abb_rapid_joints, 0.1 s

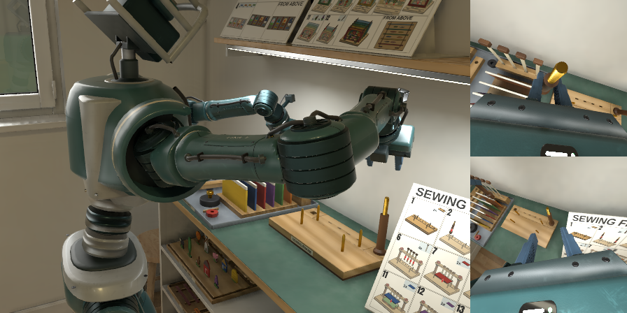R joints 122 68 -113 110 104 -48 -1, 520 -237 326, 54 46 -71, 65 -76 1, 47. L joints 69 44 -64 106 37 -87 66, 589 228 229, 68 15 -72, 22 -98 0, 21. Torso joints 451. Base. Camera -128 -950 615, 37 88 -30, 92 -38 2
T_ROB_R: MoveAbsJ [122.5,68.0,-112.6,110.0,104.0,-48.4,-1.1], vmax, fine, tool0;
T_ROB_R: g_MoveTo 46.8;
T_ROB_L: MoveAbsJ [68.8,43.8,-64.2,105.9,37.1,-86.8,65.7], vmax, fine, tool0;
T_ROB_L: g_MoveTo 21.1;
Set_torso [451.3];
Set_base [0.0,0.0,0.0];

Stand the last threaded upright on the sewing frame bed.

T_ROB_L: MoveAbsJ [68.4,36.5,-68.3,101.2,32.7,-86.2,69.6], vmax, fine, tool0;
T_ROB_L: g_MoveTo 1.0;
Set_base [0.0,0.1,0.0];
